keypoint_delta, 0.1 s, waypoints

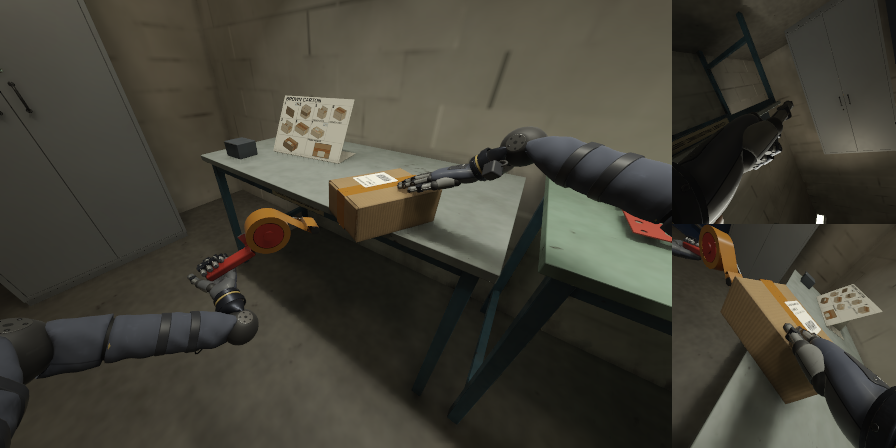R 253 299 523, -10 99 10, -74 -14 66, 30, tips 55 104 75, 27 145 96, 4 154 102, -18 145 97, -40 123 85. L -356 385 434, -55 -75 37, 28 -58 -76, 0, tips 65 -95 80, 22 -42 66, 5 -40 66, -11 -38 66, -28 -42 69. Base. Head -3 34. Camera 1155, 0 56 83, 100 0 0

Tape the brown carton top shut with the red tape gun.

R494514505504498495526508474t500500500i500501500m503474521r500500500l500500500 L472428490523491511520491510t498499500i500499496m500500497r500499497l500499499 B500500499 E497501
